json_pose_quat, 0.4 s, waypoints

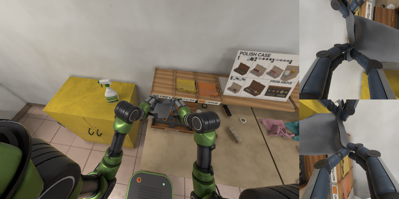R 496 -63 1282, 85 45 -27, 31 -1 95, 0, tips 0 -9 147, 12 3 148, -12 4 147. L 500 32 1270, 84 -47 -28, -31 1 -95, 0, tips 0 7 147, 12 -5 147, -12 -6 148. Base. Camera 105 11 1811, 59 9 -80, 14 -99 0
{"right": {"position": [0.496, -0.063, 1.282], "rotation": [0.272, 0.462, 0.651, 0.538], "gripper": 0.000, "thumb": [0.000, -0.009, 0.147], "index": [0.012, 0.003, 0.148], "middle": [-0.012, 0.004, 0.147]}, "left": {"position": [0.500, 0.032, 1.270], "rotation": [0.266, -0.455, 0.658, -0.539], "gripper": 0.000, "thumb": [0.000, 0.007, 0.147], "index": [0.012, -0.005, 0.147], "middle": [-0.012, -0.006, 0.148]}, "base": [0.000, 0.000, 0.000]}

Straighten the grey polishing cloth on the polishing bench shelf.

{"right": {"position": [0.654, -0.067, 1.284], "rotation": [0.255, 0.478, 0.659, 0.521], "thumb": [0.000, 0.000, 0.143], "index": [0.012, -0.003, 0.145], "middle": [-0.012, -0.001, 0.145]}, "left": {"position": [0.655, 0.029, 1.270], "rotation": [0.250, -0.471, 0.663, -0.526], "thumb": [0.000, -0.008, 0.140], "index": [0.012, 0.005, 0.143], "middle": [-0.012, 0.008, 0.142]}}
